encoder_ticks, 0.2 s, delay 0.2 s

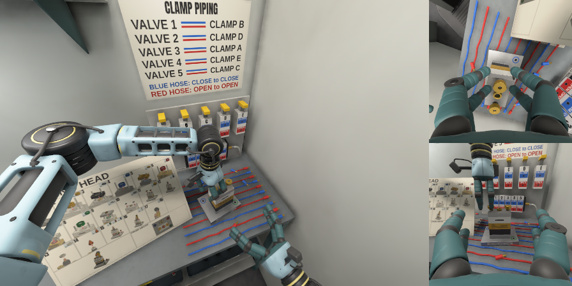R joints -38 37 -22 134 9 10 93, 357 -65 1011, 76 64 7, 64 -77 0, 112, tips 19 -66 131, 19 66 131, -19 66 131, -19 -66 131. L joints 96 31 -100 103 -87 83 123, 443 78 1011, 0 1 -100, 63 78 1, 31, tips 19 24 131, 19 -24 131, -19 -24 131, -19 24 131. Torso joints 761. Base. Camera 137 13 1474, 77 12 -62, 16 -99 0
1615,2466,1798,3571,2145,2160,3110,112,19,-66,131,19,66,131,-19,66,131,-19,-66,131,3138,2402,916,3224,1057,2990,3442,31,19,24,131,19,-24,131,-19,-24,131,-19,24,131,761,0,0,2048

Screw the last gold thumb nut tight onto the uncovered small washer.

1614,2466,1799,3573,2142,2158,3114,112,19,-66,131,19,66,131,-19,66,131,-19,-66,131,3154,2380,892,3222,1070,2970,3877,32,19,23,131,19,-23,131,-19,-24,131,-19,24,131,760,0,0,2048
